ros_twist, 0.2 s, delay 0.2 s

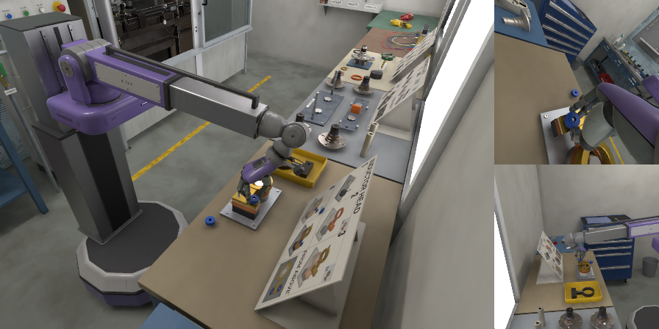R 726 -36 953, 2 0 -100, -73 -68 -1, 21, tips 6 29 120, 26 66 123, 5 65 122, -8 28 65, -17 30 56. Camera 1012 -617 1594, -37 69 -62, 86 51 4

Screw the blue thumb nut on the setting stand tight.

twist: {linear: {x: 0.000, y: 0.003, z: -0.002}, angular: {x: -0.02, y: 0.05, z: 1.86}}
gripper: {position: 0.040}
thumb: {thumb_x: 0.007, thumb_y: 0.002, thumb_z: 0.004}
index: {index_x: -0.001, index_y: 0.005, index_z: -0.002}
middle: {middle_x: 0.001, middle_y: 0.018, middle_z: 0.002}
ring: {ring_x: -0.002, ring_y: 0.003, ring_z: 0.008}
little: {little_x: -0.001, little_y: 0.004, little_z: 0.025}
